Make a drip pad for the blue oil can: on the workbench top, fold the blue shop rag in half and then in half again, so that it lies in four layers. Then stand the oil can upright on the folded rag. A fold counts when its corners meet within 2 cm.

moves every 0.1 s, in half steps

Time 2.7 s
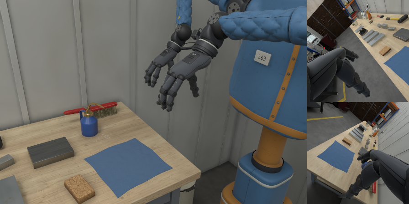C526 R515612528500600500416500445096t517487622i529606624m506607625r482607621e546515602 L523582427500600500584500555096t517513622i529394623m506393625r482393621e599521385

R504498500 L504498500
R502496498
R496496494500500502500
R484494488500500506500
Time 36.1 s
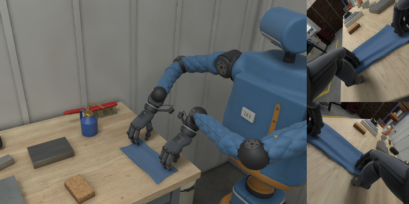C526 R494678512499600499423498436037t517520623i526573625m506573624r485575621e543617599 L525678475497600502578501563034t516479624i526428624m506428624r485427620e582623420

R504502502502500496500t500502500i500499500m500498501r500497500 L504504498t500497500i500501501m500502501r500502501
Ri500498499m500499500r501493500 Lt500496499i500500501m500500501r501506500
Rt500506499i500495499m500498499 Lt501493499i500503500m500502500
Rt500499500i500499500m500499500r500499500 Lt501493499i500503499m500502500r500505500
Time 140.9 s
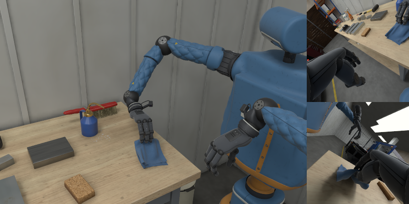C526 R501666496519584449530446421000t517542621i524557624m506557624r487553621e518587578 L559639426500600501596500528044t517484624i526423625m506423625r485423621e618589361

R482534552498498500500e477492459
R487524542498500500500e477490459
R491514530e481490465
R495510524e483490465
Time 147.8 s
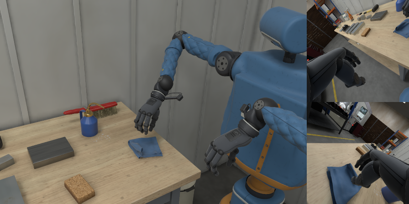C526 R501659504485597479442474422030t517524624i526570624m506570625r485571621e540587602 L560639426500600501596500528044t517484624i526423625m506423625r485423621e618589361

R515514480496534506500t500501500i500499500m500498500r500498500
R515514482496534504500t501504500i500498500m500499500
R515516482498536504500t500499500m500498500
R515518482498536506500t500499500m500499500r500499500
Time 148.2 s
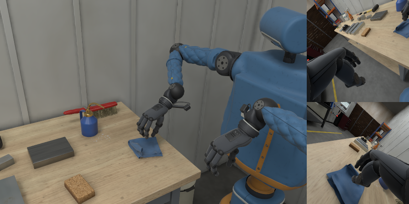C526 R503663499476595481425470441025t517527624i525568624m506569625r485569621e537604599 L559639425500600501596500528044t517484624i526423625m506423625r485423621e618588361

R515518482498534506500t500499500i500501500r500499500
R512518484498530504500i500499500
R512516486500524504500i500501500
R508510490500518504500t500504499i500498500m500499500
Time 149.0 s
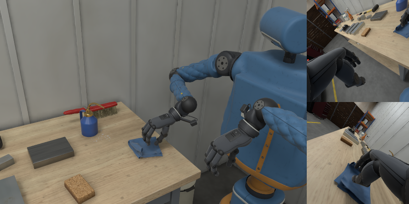C526 R506668495468594487412465466024t517527623i525567624m506567624r486568621e538630589 L560639425500600501596500528044t517484624i526423625m506423625r485423621e618588361

Rt500498500
hold
hold
R500496502
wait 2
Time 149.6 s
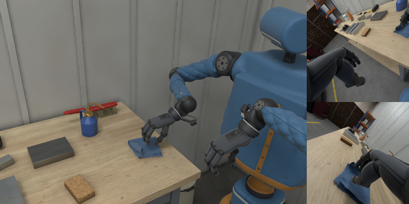C526 R506668495468594487413465466025t517527623i525568624m506567624r486568621e538630589 L560639425500600501596500528044t517484624i526423625m506423625r485423621e618588361

hold
R496510500500502500500
R490522500500504500500
R490524498
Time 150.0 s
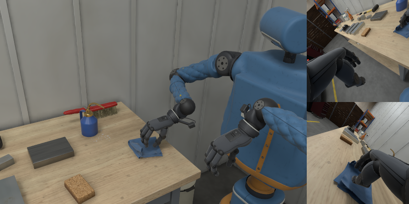C526 R504672495468594488412466468025t517526623i525568624m506567624r486568621e539631588 L560639425500600501596500528044t517484624i526423625m506423625r485423621e618589361

R492522498502500498500
R494518498502500496500
R496512498502500496500t500499500i500501500m500501500r500501500
R498506498502500496500
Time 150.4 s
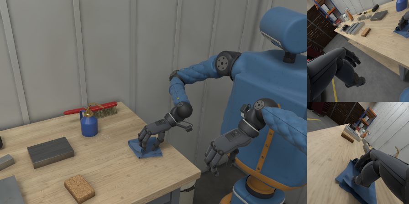C526 R503676495470595490411469467026t517526623i525568624m506568624r486568621e539633587 L560639425500600501596500528044t517484624i526423625m506423625r485423621e618589361

R498502498502500494500t500496500i500503500m500503500r500503500
R496502498502500492500t500495500m500503500
R494500498502500490500t500495501i500503500m500503500r500503500
R494500498504500488500t500493501i500504500m500504500r500504500
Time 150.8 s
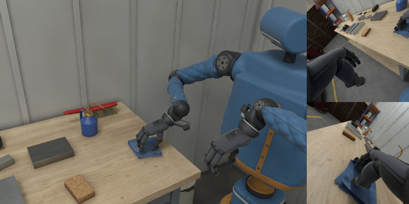C526 R502676494477597491409475466032t517523623i526571625m506571624r485572621e537632586 L560639425500600501596500528044t517484624i526423625m506423625r485423621e618588361

R494502498504500488500t500493501i500503500r500503500
R494502498504500488500t500490500i500505500m500505500r500505500
R494502498504500488500t501493500i500502500m500502500r500502500
R494504498504500490500t501489500i500505500m500506500r500505500
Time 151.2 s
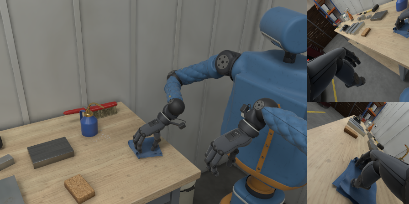C526 R500676494486599495407485466043t517517623i526576625m506576625r485576621e535632584 L560639425500600501596500528044t517484624i526423625m506423625r485423621e618589361

R496502498504500490500t501492500i500502500m500503500r500502500
R496502498504500490500t501488500i501506500m500506500r499506500
R496504498504500490500t500492500i500503500m500502500r500503500
R498502500502500492500t500490499i501506500m500505500r500505500
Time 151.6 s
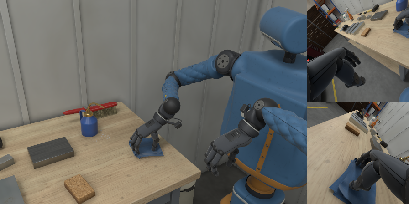C526 R498677493494600498406493465056t517509623i527580625m506581625r484581621e533632582 L560639425500600501596500528044t517484624i526423625m506423625r485423621e618589361

R500502500502500496500m500503500
Rt500494500i500504500r500502500
Rt500498500i500499500m500500501r500499500
Rt500508501i500494500m500498500r501493500
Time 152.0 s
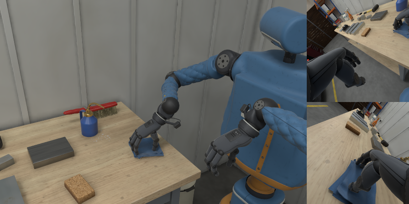C526 R498677493495600498406495465061t517505623i527583625m506582625r484583621e533632581 L560639425500600501596500528044t517484624i526423625m506423625r485423621e618588361

Rt500516500i499490500m500496500
Rt501520499i499490499m500495499
Rt501518498i499491499m500494499r500495500
Ri499493499m500493499r501493500
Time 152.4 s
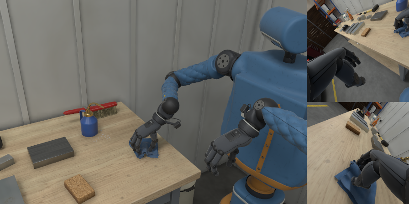C526 R498677493495600499406495465032t518525622i526571624m506576624r485575621e533632581 L560639425500600501596500528044t517484624i526423625m506423625r485423621e618588361

Rt500503500m500494500r501492500
Rt499499500i500498500m500495500r501493500
Rt499497501r501494500
hold
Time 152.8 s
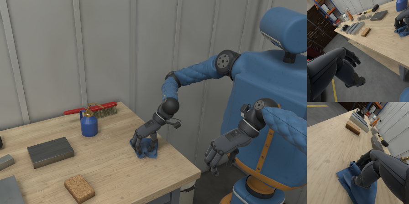C526 R498677493495600498406495465028t517525622i525568624m506570624r486566621e533632581 L560639425500600501596500528044t517484624i526423625m506423625r485423621e618588361

Rt500497501i500500501m500499501r500497500
Rt500497501m500499501
Ri500499501r500498500
Ri500498500m500498500r500498500
Rt500499500r500498500
R502494500t500498500i500501500m500501500r500501500
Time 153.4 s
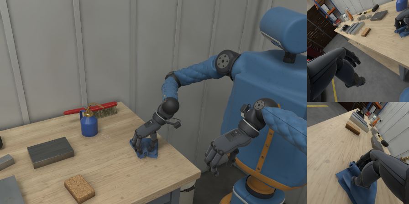C526 R498677493495600499406495465027t517524623i525567625m506568625r486562621e533632581 L560639425500600501596500528044t517484624i526423625m506423625r485423621e618588361

R502488500i500504500m500503500r499506500
R502480500t500495500i501507500m500506500r499510500
R502474502t500495501i501508500m500508500
R512468502m500505500r499509500
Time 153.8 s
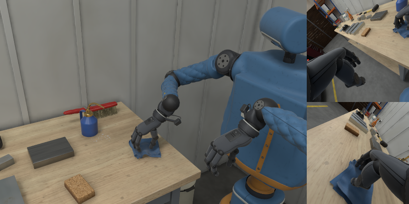C526 R499673493495600499406495465040t517518624i526575625m506575625r485572621e532631582 L560639425500600501596500528044t517484624i526423625m506423625r485423621e618588361

R530464503498500502500t500499500i500502500r500505500
R542472503498500504500t500501500i500499500m500499500r500502500
R544488505498498506500t500503500i500499500r500499500
R538500505r500497500
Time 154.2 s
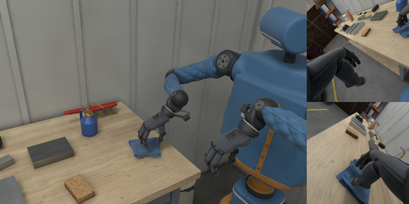C526 R507669494492600497407491465039t517520624i526575625m506575625r485575621e533630583 L560639425500600501596500528044t517484624i526423625m506423625r485423621e618588361

R530504505500500504500t500507499i500497500m500498500
R520504501t500501500m500497500
Rt500506499i500497500m500498500
Rt500498500i500499500
hold
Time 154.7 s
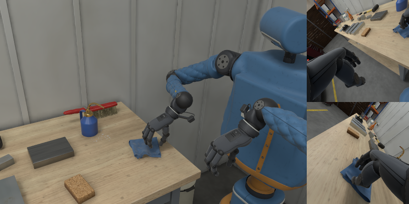C526 R510670494490599497407490465031t517524623i526572625m506573625r485573621e534631584 L560639425500600501596500528044t517484624i526423625m506423625r485423621e618588361

hold
hold
R488498498500500498500t500498500i500502500m500501500r500502500
R474498493500500494500t500497500i500503500m500503500r500503500
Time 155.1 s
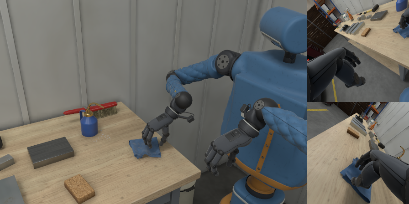C526 R509670494491600497407490465035t517521623i526572625m506573625r485573621e534631584 L560639425500600501596500528044t517484624i526423625m506423625r485423621e618588361

R462502489500500492500i500503500
R458506487502500494500
R468512487502500496500
R480518491502500496500
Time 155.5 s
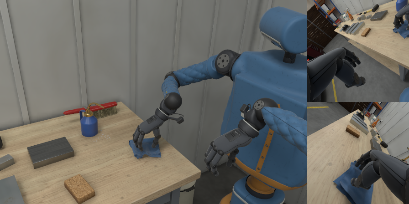C526 R500672492496600498406496465040t517519623i526575625m506575625r485576621e532632580 L559639425500600501596500528044t517484624i526423625m506423625r485423621e618588361

R490520496502500496500
R498520498
R502516500500500498500
R502510500t500497500i500503500m500502500r500502500e496498498
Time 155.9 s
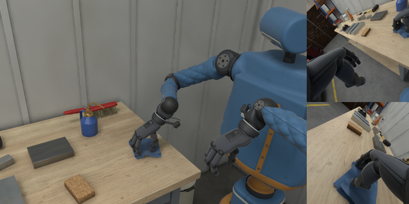C526 R499677491499600499406498465040t517519623i526575625m506576625r485576621e532634579 L560639425500600501596500528044t517484624i526423625m506423625r485423621e618588361

hold
Rm500502500
Ri500503500m500502500
Rt500497500i500504500m500504500r500503500
R504500502t500497500i501506500m500505500
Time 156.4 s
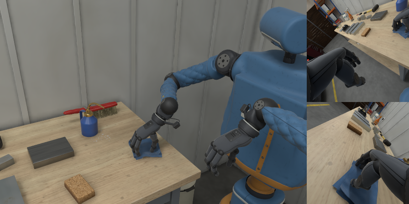C526 R499677491499600499406498465046t517516623i526578624m506578624r485578621e531633579 L560639425500600501596500528044t517484624i526423625m506423625r485423621e618589361

hold
R504500502t500495500i501507500m500506500r500504500
Rt500495500
Rt500495500m500504500
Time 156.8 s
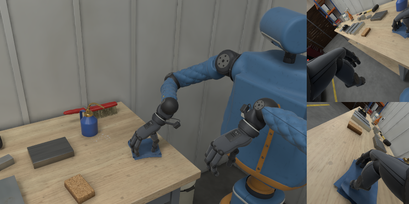C526 R499677491499600499406498465056t517511623i527584624m506584624r484582621e532633579 L560639425500600501596500528044t517484624i526423625m506423625r485423621e618589361

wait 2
Rt500498501m500501501
Ri500501501m500500501
hold
Rt500505500i500498500r500496500
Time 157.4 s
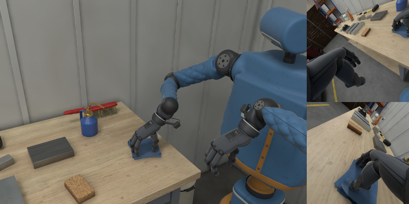C526 R499677491499600499406498465059t517509624i527584625m506584625r484583621e532633579 L560639425500600501596500528044t517484624i526423625m506423625r485423621e618589361

R502496502t501512499i500493500m500498500
R502488502t501519497i499490499m500495499
R502480500t501517497i499489499m500494499r500497500
R504472500t499491500i500503500m500499500r500502500
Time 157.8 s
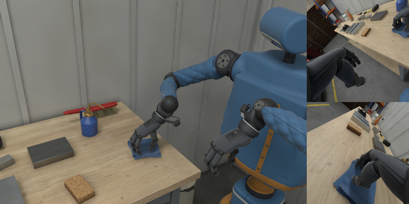C526 R499674491499600499406499465033t518527622i526574624m506579624r485578621e531632579 L559639425500600501596500528044t517484624i526423625m506423625r485423621e618589361

R504456500t499484502i501508501m500503501r500504500
R502442500i501508500
R500444500m500502500
R502452500
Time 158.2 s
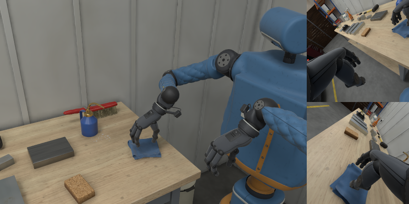C526 R499664491499600499406498465056t517511624i527582624m506583625r484582621e529629578 L560639425500600501596500528044t517484624i526423625m506423625r485423621e618589361

R502460500
R502472500
R502484500
hold
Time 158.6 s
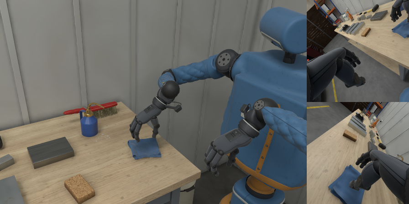C526 R499659491499600499406499465056t517511624i527583624m506583625r484583621e527628578 L560639425500600501596500528044t517484624i526423625m506423625r485423621e618589361

hold
hold
R498476502t500499500i500502500m500502500r500502500
R490450508500498500500t500498500r500503500
R480426513500494500500t500496500i500504500m500504500r500504500
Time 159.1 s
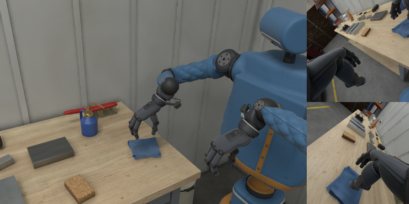C526 R498654492499600499407499464058t516510624i527584624m506584625r484584621e526626578 L560639425500600501596500528044t517484624i526423625m506423625r485423621e618589361

R471412517500494500500t500497500i500502500m500502500
R463410521500492500500t500496500i500504500m500504500r500504500
R455414527500490500500
R443428532500488500500t500497500i500503500m500503500
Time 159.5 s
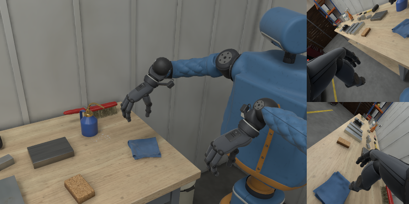C526 R489635497499600499409499458066t516506624i527588624m506588625r484589621e523617580 L560639425500600501596500528044t517484624i526423625m506423625r485423621e618589361

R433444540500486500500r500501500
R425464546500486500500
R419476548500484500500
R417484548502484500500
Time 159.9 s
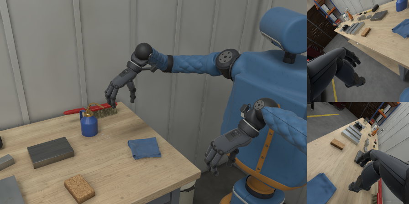C526 R472626506500600499415500448069t516504624i527589624m506590625r484589621e524611583 L560639426500600501596500528044t517484624i526423625m506423625r485423621e618589361

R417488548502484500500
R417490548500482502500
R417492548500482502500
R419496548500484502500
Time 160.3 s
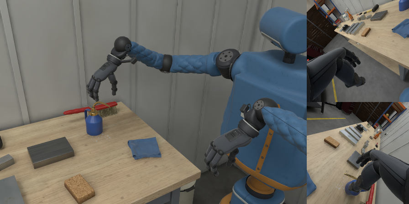C526 R452624517501600499422500437069t516504624i527589624m506590625r484589621e521610580 L559639426500600501596500528044t517484624i526423625m506423625r485423621e618589361

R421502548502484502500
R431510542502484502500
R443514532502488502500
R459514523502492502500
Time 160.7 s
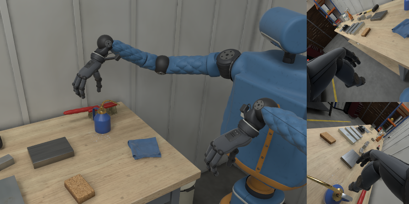C526 R436627526501600500430500429069t516504624i527589624m506590625r484589621e516609571 L559639426500600500596500528044t517484624i526423625m506423625r485423621e618589361

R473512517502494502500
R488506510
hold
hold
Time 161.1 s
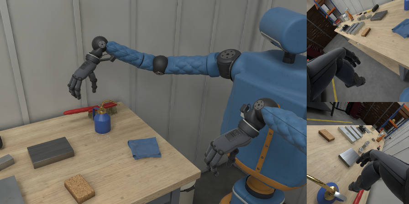C526 R431629529500600500432500427069t516504624i527589624m506590625r484589621e514608568 L559639426500600501596500528044t517484624i526423625m506423625r485423621e618589361

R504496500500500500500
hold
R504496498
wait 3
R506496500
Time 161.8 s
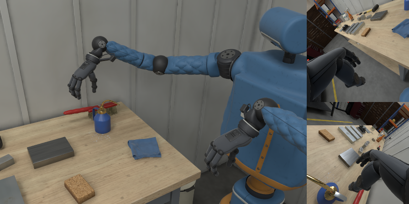C526 R431629529500600500432500427069t516504624i527589624m506590625r484589621e514608568 L559639426500600501596500528044t517484624i526423625m506423625r485423621e618589361

hold
hold
R504496498
hold
R514496504
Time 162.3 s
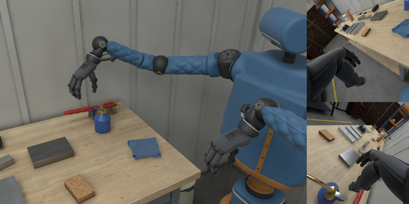C526 R432629529500600500432500426069t516504624i527589624m506590625r484589621e514608568 L559639426500600501596500528044t517484624i526423625m506423625r485423621e618589361

R530496513500498500500
R549498523500496500500
R565504532500496500500e544504573
R559518530500496500500
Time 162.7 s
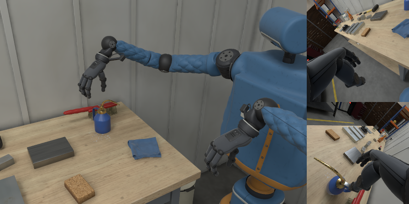C526 R443630535500600501434500425069t516504624i527589624m506590625r484589621e521609580 L560639426500600501596500528044t517484624i526423625m506423625r485423621e618589361

R540536517
R520556507498498500500
R508564502
R504564500t500503500i500495500m500495500r500496500
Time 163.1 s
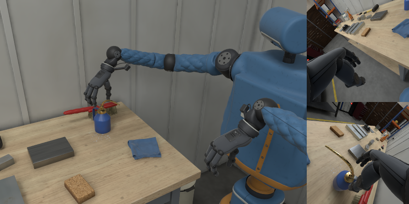C526 R446643536500600500435500424069t516504624i527589624m506589625r484589621e527611588 L559639425500600501596500528044t517484624i526423625m506423625r485423621e618589361

R504558500
R504548500
R504534500t500499500m500499500
R504518500t501506500i500496500m500498500
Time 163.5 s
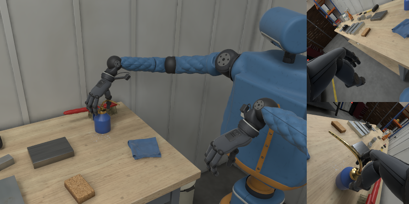C526 R446654536500600500435500424062t516506624i527584624m506585625r484586621e529614588 L559639426500600501596500528044t517484624i526423625m506423625r485423621e618589361

R504504500t500500499i500500501m500500499
Rt500502500i500499500m500499500
Ri500502500m500501500
Rt500505500i500496500m500495501r500495500
Rt500504500i500495500m500495500
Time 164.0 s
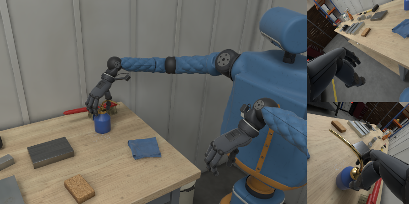C526 R446654536500600500435500424058t517510624i527583625m506583625r484584621e529615588 L559639426500600501596500528044t517484624i526423625m506423625r485423621e618589361

Rt500504500m500495500r500495500
Rt500504500i500495500m500495500r500495500
Rt500504500i500495500m500495500r500495500
Rt500504500i500495500m500495500r500495500
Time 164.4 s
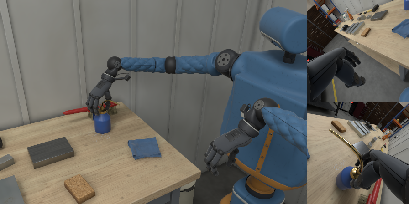C526 R446654536500600500435500424045t517515624i526576625m506576625r485578621e529615588 L559639426500600501596500528044t517484624i526423625m506423625r485423621e618589361

Rt500504500i500495500m500495500r500494500
Rt500504500i499495500m500495500r500494500
Rt500504500i499495500m500495500r501494500
Rt500500499i499494500m500495500r501494500
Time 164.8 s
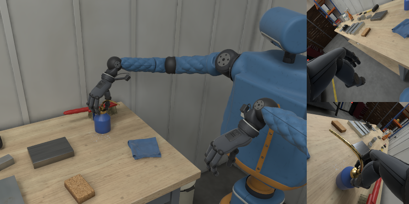C526 R446654536500600500435500424036t517518624i526571625m506570625r485570621e529615588 L559639426500600501596500528044t517484624i526423625m506423625r485423621e618589361

Ri500499500m500495500r501494500
Rt501513498i499493498m500497499
R504498500t502527494i499487496m500495497
Rt503531492i499484495m500493497
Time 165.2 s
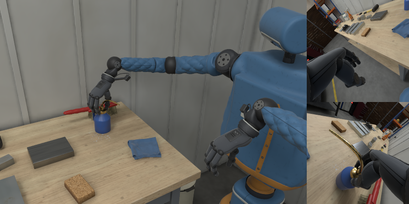C526 R446654536500600500435500424033t517520623i525569625m506569625r486565621e529615588 L559639426500600501596500528044t517484624i526423625m506423625r485423621e618589361

hold
Rt503530491i499482495m500490497r500498500
Rt503530491
Rt504531491
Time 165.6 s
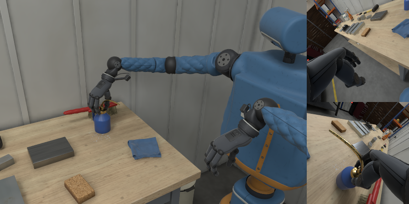C526 R446654536500600500435500424032t516521623i526569625m506569625r486563621e529615588 L559639426500600501596500528044t517484624i526423625m506423625r485423621e618589361

Rt505531490i498481494
Rt505533489i498480493m500489496
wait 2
R506488496
R510476494
R518456487
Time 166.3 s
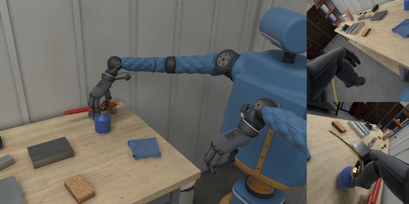C526 R447653536500600500435500424032t516521623i526569625m506569625r486563621e529614589 L559639426500600501596500528044t517484624i526423625m506423625r485423621e618589361

R533442479
R549444467
R561458460
R570472450
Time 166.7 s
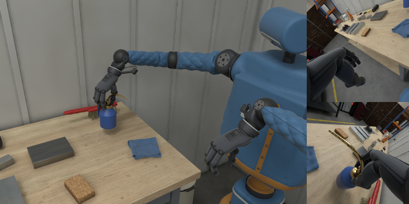C526 R456643529500600500435500424032t516521623i526569625m506569625r486563621e532608593 L560639426500600501596500528044t517484624i526423625m506423625r485423621e618589361

R576480446
R580484444
R582488444
R582494444
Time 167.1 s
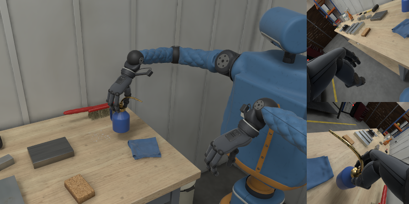C526 R473640516499600500435500424032t516521623i526569625m506569625r486563621e534603597 L559639426500600501596500528044t517484624i526423625m506423625r485423621e618589361

R580500444
R580502444
R578504444
R567512452t506533490m500488496
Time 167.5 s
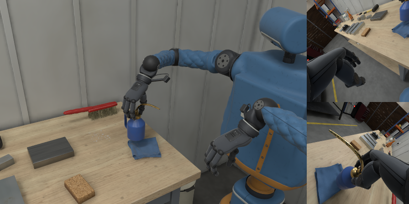C526 R490642504499600500435499424032t516521623i526569625m506569625r486563621e533607595 L559639426500600501596500528044t517484624i526423625m506423625r485423621e618589361

R557522462
R541526473
R527528483
R514522490
